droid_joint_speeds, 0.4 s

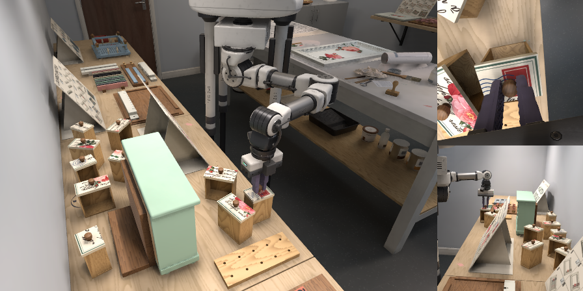R joints -69 93 85 101 86 94 105, 722 163 124, 0 0 -100, -68 73 0, 16. Torso joints 667. Base. Camera 1406 208 718, -81 -20 -55, -24 97 0

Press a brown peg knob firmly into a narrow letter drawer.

[0.00, -0.02, 0.03, 0.01, 0.03, -0.02, 0.00, 1.00, 0.000, 0.000, 0.000, 0.000]
